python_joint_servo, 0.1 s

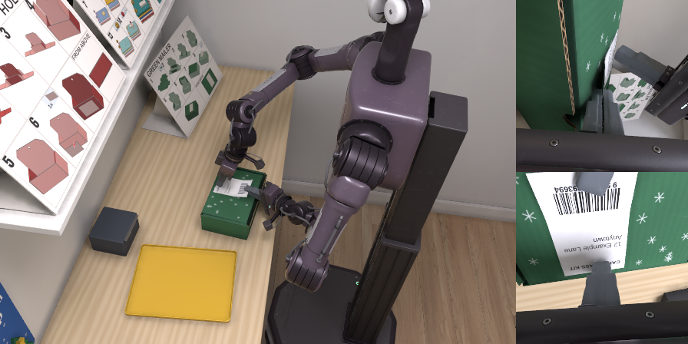R joints 55 26 -82 92 -61 -41 136, 479 -17 94, 30 15 -94, -7 99 13, 0. L joints 14 27 -98 92 65 -13 -55, 383 -20 87, 89 -38 -23, 25 1 97, 0. Torso joints 850. Base. Camera 121 1046 1349, 15 -67 -73, -96 -27 5
right.servo_j([0.959, 0.453, -1.423, 1.607, -1.071, -0.721, 2.374])
right.gripper.move(0.000)
left.servo_j([0.237, 0.472, -1.702, 1.606, 1.127, -0.230, -0.961])
left.gripper.move(0.000)
torso.move(0.850)
base.move(0.000, 0.000, 0.000)

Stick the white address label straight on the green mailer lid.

right.servo_j([0.949, 0.453, -1.433, 1.592, -1.038, -0.721, 2.348])
left.servo_j([0.238, 0.473, -1.701, 1.606, 1.124, -0.232, -0.959])
